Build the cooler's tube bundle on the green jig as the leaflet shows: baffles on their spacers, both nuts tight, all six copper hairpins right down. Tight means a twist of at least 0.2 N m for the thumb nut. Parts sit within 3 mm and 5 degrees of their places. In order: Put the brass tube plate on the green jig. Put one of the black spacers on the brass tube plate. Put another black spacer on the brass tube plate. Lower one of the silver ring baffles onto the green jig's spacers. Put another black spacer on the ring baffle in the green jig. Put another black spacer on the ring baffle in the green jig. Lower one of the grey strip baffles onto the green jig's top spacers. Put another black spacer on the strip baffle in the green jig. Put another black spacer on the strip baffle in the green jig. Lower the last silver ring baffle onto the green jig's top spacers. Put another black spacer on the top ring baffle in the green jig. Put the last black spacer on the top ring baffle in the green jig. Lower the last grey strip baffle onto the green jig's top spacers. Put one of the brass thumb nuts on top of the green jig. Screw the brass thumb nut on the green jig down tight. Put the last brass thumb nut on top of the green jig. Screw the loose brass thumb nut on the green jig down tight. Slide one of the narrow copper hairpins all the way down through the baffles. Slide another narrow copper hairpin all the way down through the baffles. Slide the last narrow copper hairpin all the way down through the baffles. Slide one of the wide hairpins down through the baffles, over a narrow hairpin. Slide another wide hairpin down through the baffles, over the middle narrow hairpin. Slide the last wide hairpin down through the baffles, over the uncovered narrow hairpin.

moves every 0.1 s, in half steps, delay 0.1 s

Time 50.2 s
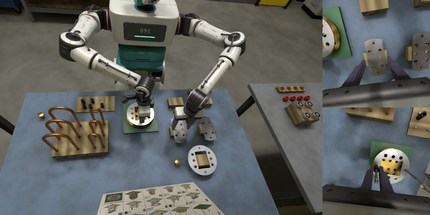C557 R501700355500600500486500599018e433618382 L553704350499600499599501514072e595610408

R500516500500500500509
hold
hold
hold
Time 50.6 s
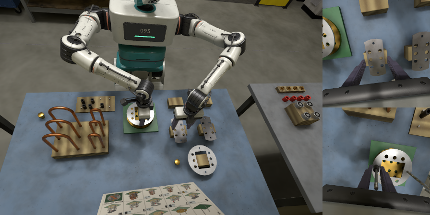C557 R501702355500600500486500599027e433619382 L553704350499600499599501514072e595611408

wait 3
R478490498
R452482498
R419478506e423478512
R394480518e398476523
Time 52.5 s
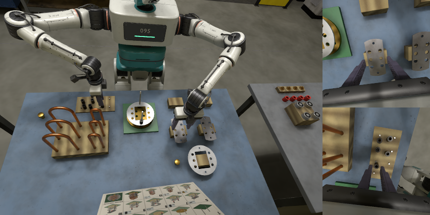C557 R445706382500600500486500599027e377620408 L553704350499600499599501514072e595610408

R498518500
R498536500500502500500
R500540500
R500532500
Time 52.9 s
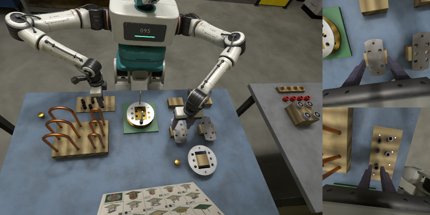C557 R445711382500600500487500599027e378622406 L553704350499600499599501514072e595610408

R500518500
R500506500
hold
R500500500500500500482
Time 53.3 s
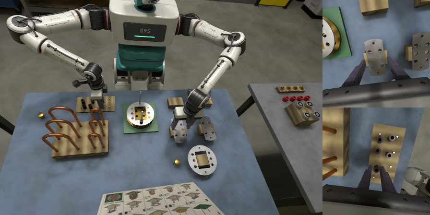C557 R445714382500600500487500599027e378623406 L553703350499600499599501514072e595610408

hold
hold
hold
hold
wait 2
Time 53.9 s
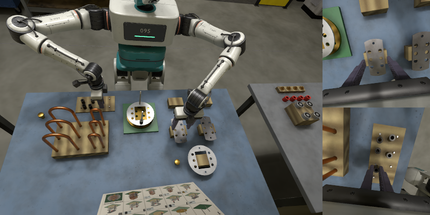C557 R445714382500600500487500599018e378623406 L553704350499600499599501514072e595610408

hold
R500474500
R504444500
R522422500e512464497
R544410501e527450484
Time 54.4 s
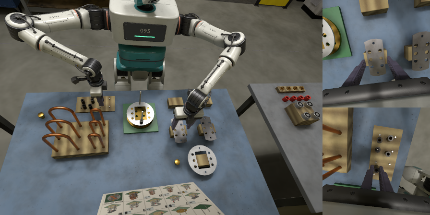C557 R447704382500600500487500599018e378619407 L553703350499600499599501514072e595610408

R564408501e546446471
R574414501e561448464
R582422502e569450463
R588426502e575452465
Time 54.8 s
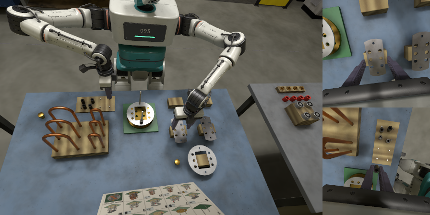C557 R463685382500600500487500599018e390607399 L553703350499600499599501514072e595610408

R594432505e580456470
R598440505e586460472
R602454505e592466475
R600468505e592474479
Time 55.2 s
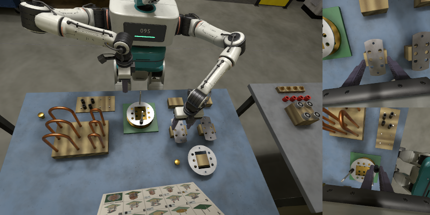C557 R484672384499600500487500599018e410598393 L553703350499600499599501514072e595610408

R582488506e575486485
R558502506
R530506504
hold
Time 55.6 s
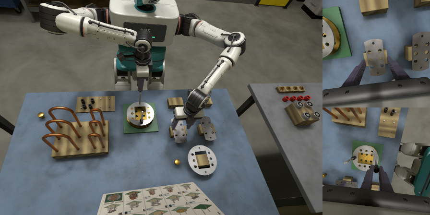C557 R497671385500600500487500599018e423597390 L553704350499600499599501514072e595610408

hold
hold
R498512500
R498526498
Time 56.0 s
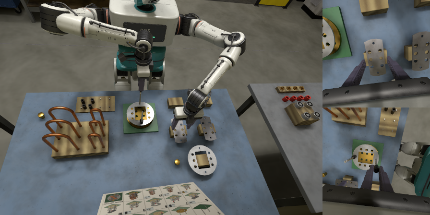C557 R497672385500600500487500599018e423597390 L553703350499600499599501514072e595610408

R498538498
R500550500
R500572500e507526486
R500590500e509534485
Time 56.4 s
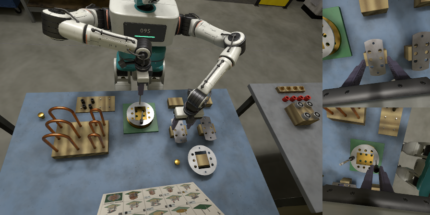C557 R497683385500600500487500599018e424602388 L553703350499600499599501514072e595610408

R500590500e511538483
R500578500e509536485
R500556500e507526490
R500536500500500500510
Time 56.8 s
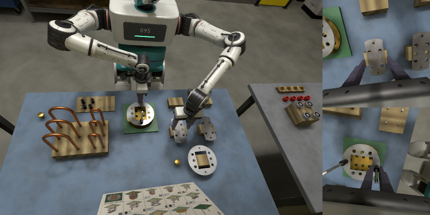C557 R497700385500600500487500599018e426609385 L553704350499600499599501514072e595611408

R500516500500500500509
hold
hold
hold
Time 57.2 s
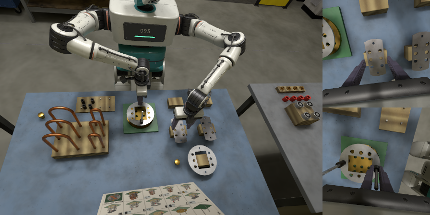C557 R497702385500600500487500599028e426610384 L553703350499600499599501514072e595611408

hold
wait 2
R478492498500504500500 L498518500
R454484495500510500500 L498534500502500498500
R422484492500518500500 L498536500e501528492
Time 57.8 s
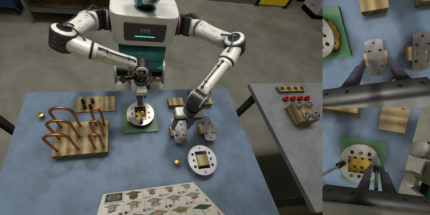C557 R494701384500600500489500599027e421610385 L553706350499600500599501514072e594613407

R394488494500526500500 L498528500500500500480e506530494
R380494497500528500500 L500516500
R376500499500528500500e386502556
R374506501500530502500
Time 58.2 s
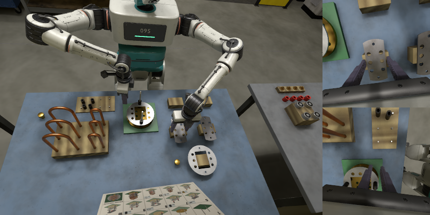C557 R471699383501600500508500600027e396609395 L553711350500600500599500514064e595616406

R375510503502530502500
R375514505502530502500
R375516505502530502500
R377520507500528502500
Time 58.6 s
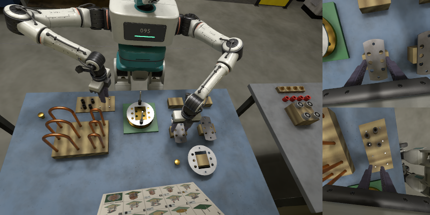C557 R444701384501600500530500595027e373617414 L553711350500600500599500514064e595616406

R381522507500526504500
R403518507502522504500
R429514505502516502500
R462508503500510502500
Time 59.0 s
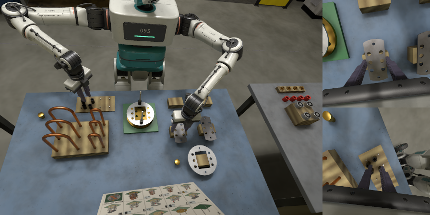C557 R422705386501600500547499588027e361627433 L553711350500600500599500514064e595616406

hold
hold
R500500498
hold
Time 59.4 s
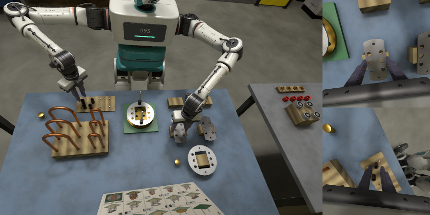C557 R418706386501600500549500587027e361628434 L553711350500600500599500514064e595616406

hold
L494478504
L483452509
L461430517
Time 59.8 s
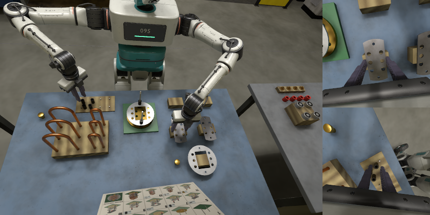C557 R418706386500600500549500587027e361628434 L552708350500600500599500514064e595614407

L440424532
L423426538e472450502
L419430542e466452500
L414436546e462456499
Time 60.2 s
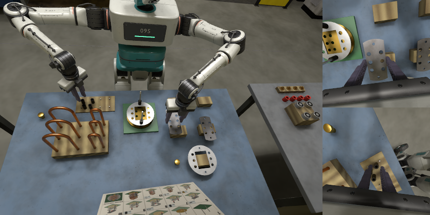C557 R418706386500600500549500587027e361628434 L538692357500600500599500514064e590604408

L412440546
L415444544
L421450542
L435462535
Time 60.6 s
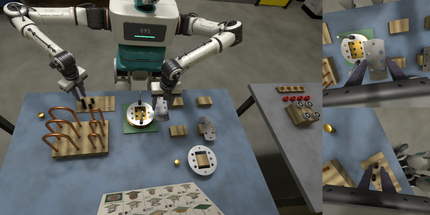C557 R418706386500600500549500587027e361628434 L520680367500600500599500514064e580596407

L454472525e470480500
L475486512e482486501
hold
R500500500
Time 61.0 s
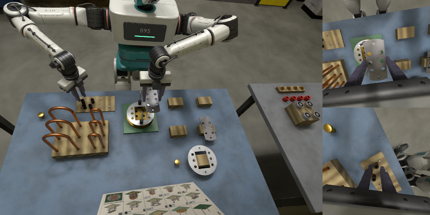C557 R418706386500600500549500587027e361627434 L511675372500600500599500514064e576593407

hold
L496498500
L476500496
L454502493
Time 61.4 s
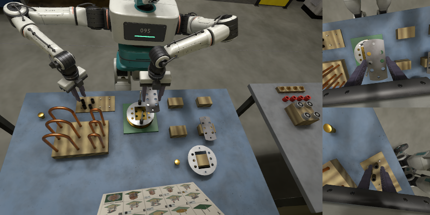C557 R418706386500600500549500587027e361627434 L511675372500600500599500514064e574594407

L446502492
L450504494
L470508496498500500500
L490512497
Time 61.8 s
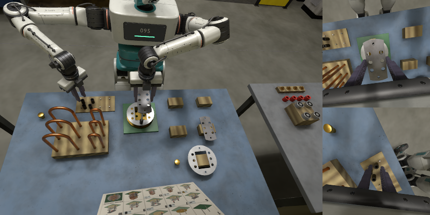C557 R418706386500600500549500587027e361627434 L500676370500600500599500514064e565596404

L500512500
L502512502
L502508500
hold
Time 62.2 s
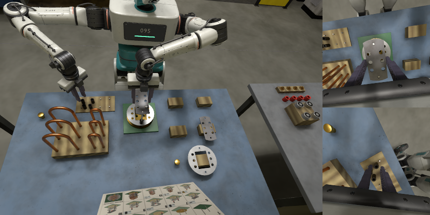C557 R418706386500600500549500587027e361627434 L499679370500600500599500514064e566597403

hold
hold
L502500498505500508500e516504501
L502504498509500517500
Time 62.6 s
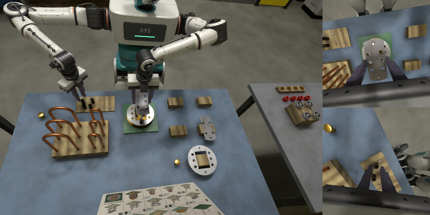C557 R418706386500600500549500587027e361628434 L500680370498600501599502514064e567597403

L504506498507500513500
L504508498506500504500
L504512498
L504514498500500496500
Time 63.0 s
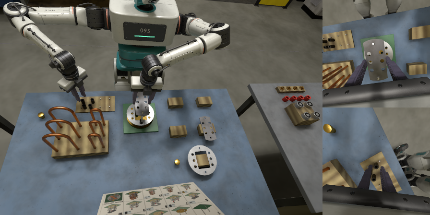C557 R418706386500600500549500587027e361628434 L500681370491599506599508515064e570600402

L502512498494500494500
L502510498493500489500
L502508500491500489500
L500508500493500489500
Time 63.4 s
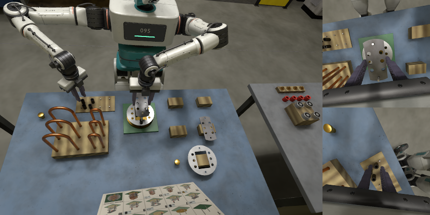C557 R418706386500600500549500587027e361628434 L500684370497600502599503514064e567599402

L500526500494500494500
L500546500
L500556500500500500500e491522489
L500554500e489522489
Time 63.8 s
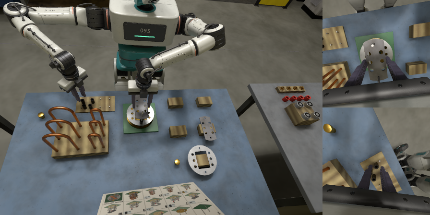C557 R418706386500600500549500587027e361628434 L500693370500600500599500514064e565602400

L500542500e493518491
L500528500500500500510
L500512500500500500509
L500502500
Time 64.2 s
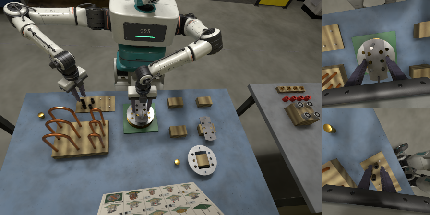C557 R418706386500600500549500587027e361628434 L500699370500600500599500514070e564605399

hold
hold
hold
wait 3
R500518500 L512476495500512500500
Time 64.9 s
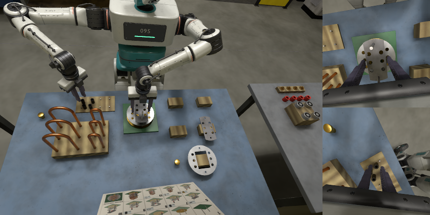C557 R418706386500600500549500587027e361628434 L500699370500600500599500514073e564605399

R500536500 L529454484500526500500
R500538500 L561456466500540500500
R500532500500500500482 L590472450500552500500e565506513
R502518500e500510496 L607490440500558500500e567516513
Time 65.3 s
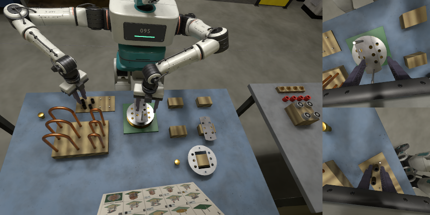C557 R418714386500600500549500587027e362629432 L512691363499600499599500485073e574604401

L613504438500560498464e561528511
L611512440500560498500e555534510
R498500500 L611514440500560498500e546534507
L611518440500560498500e537530509
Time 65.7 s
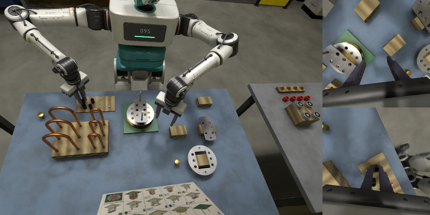C557 R418714386500600500549500587018e361630432 L536693350499600500583501444050e587611404

L609522438498560500500
L609526440498560500500
L609526440498560498500
L607526440498560498500
